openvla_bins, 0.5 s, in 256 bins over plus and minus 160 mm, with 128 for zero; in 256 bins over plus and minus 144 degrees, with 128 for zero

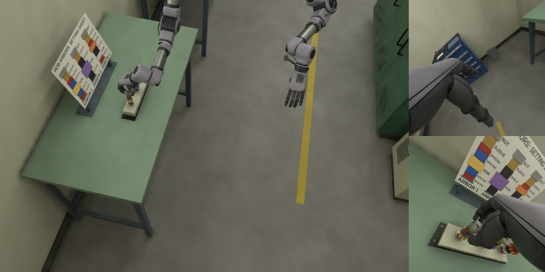R -409 -233 1867, -3 49 87, -91 -36 18, 36, tips 15 21 125, 23 73 125, 5 72 126, -11 40 65, -27 37 59. L 418 -201 1711, -3 50 87, 23 -84 49, 96, tips 15 12 123, 26 -105 124, 5 -106 125, -16 -106 122, -40 -102 103. Base. Camera 1677, 3 -50 -87

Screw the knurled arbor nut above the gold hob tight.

128 128 127 128 122 118 63 128 128 128 127 121 128 128 125 128 128 128 128 128 128 128 128 128 128 128 128 128 255 128 128 128 128 128 128 128 128 128 128 128 128 128 128 128 128 128 128
